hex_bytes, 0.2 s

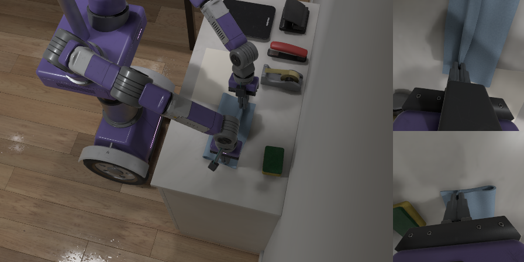R 22 1368 544, 0 100 0, -95 0 31, 5. L 90 1365 750, 2 96 -26, -94 11 31, 5. Camera 2199, -5 90 43, 100 6 0

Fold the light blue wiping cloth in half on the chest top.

8008018008008008008E98008008008008008008E5
